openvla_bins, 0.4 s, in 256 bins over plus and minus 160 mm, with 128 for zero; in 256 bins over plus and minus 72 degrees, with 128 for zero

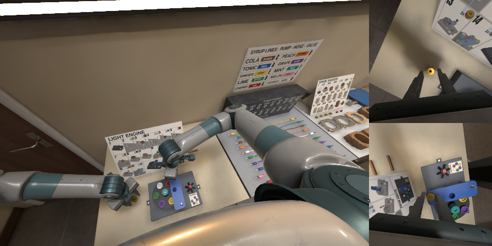R -52 271 659, 1 64 77, -10 76 -64, 35. L -275 409 665, 0 65 76, 56 -63 54, 46. Base. Camera 811, 0 -65 -76

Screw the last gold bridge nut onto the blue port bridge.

128 128 128 128 76 67 70 128 128 128 128 128 128 91 128 128 128
